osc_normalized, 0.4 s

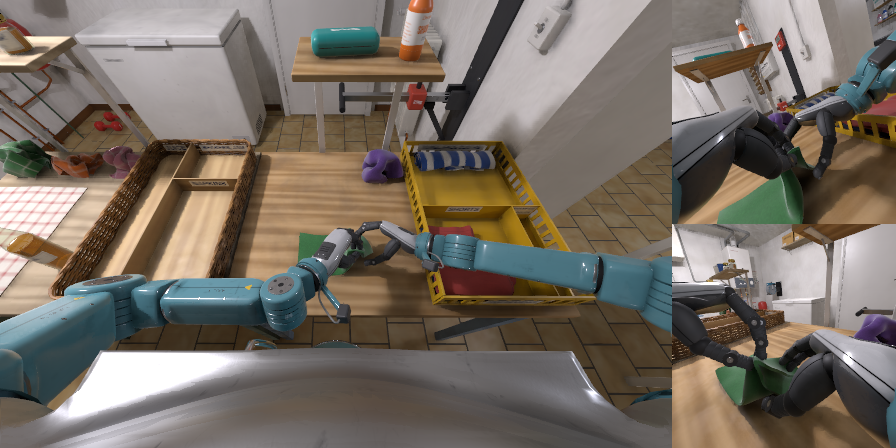R 385 -70 57, -18 74 -64, 91 38 18, 54, tips 15 12 124, 21 82 125, 4 82 125. L 359 -47 100, 28 -49 -82, -88 20 -43, 2, tips 17 -40 123, 21 -58 125, 4 -56 124. Base. Head 0 57. Camera 127 0 581, 54 0 -84, 0 -100 0

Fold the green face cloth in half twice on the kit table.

[-0.003, 0.034, -0.029, 0.000, 0.000, 0.000, -0.12, 0.000, 0.000, 0.000, 0.000, 0.000, 0.000, 0.000, -0.008, 0.000, 0.000, 0.000, 0.000, 0.000, 0.000, 0.000, 1.00, 0.000, 0.000, 0.000, 0.000, 0.000, 0.000, 0.000, 0.000, 0.000, 0.000, 0.000, 0.000, 0.000, 0.000]
